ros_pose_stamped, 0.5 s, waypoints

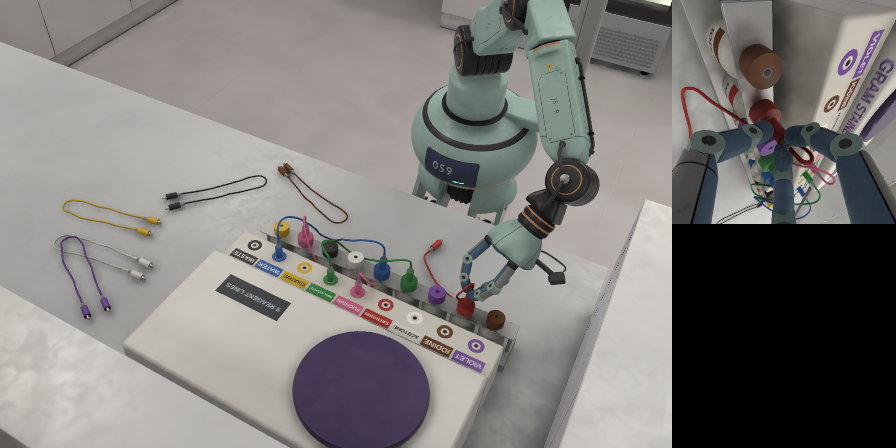R 595 236 137, 54 -36 -76, 63 -43 65, 10, tips 0 -20 146, 9 4 144, -8 4 144. Base. Camera 1360 392 1027, -62 -35 -70, -50 86 1
pose: {position: {x: 0.5953, y: 0.2364, z: 0.1366}, orientation: {x: 0.828, y: 0.442, z: 0.165, w: 0.303}}
gripper: {position: 0.0103}
thumb: {thumb_x: 0.0000, thumb_y: -0.0201, thumb_z: 0.1465}
index: {index_x: 0.0092, index_y: 0.0042, index_z: 0.1438}
middle: {middle_x: -0.0082, middle_y: 0.0041, middle_z: 0.1435}
base: {forward: 0.0000, left: 0.0000, turn_left: 0.000}

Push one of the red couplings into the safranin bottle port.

pose: {position: {x: 0.5962, y: 0.2362, z: 0.1229}, orientation: {x: 0.829, y: 0.442, z: 0.163, w: 0.302}}
gripper: {position: 0.0000}
thumb: {thumb_x: 0.0000, thumb_y: -0.0203, thumb_z: 0.1465}
index: {index_x: -0.0018, index_y: 0.0006, index_z: 0.1380}
middle: {middle_x: 0.0007, middle_y: -0.0002, middle_z: 0.1385}
base: {forward: -0.0002, left: 0.0002, turn_left: 0.000}
